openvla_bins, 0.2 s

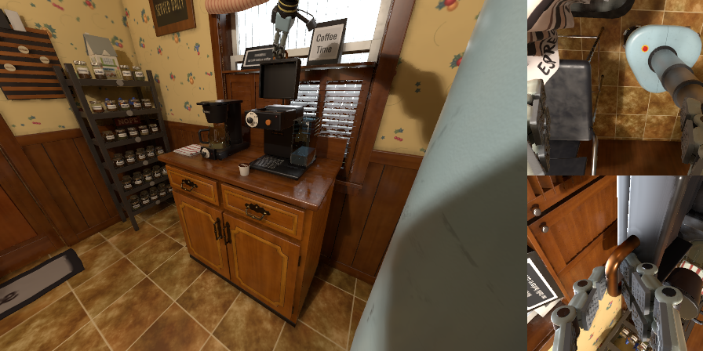R 64 -489 706, -8 34 94, -40 85 -35, 12. L -337 120 -247, 0 90 44, 52 -38 77, 104. Camera 340, 0 -90 -44

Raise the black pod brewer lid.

129 128 129 130 129 128 0 128 128 129 128 128 128 255
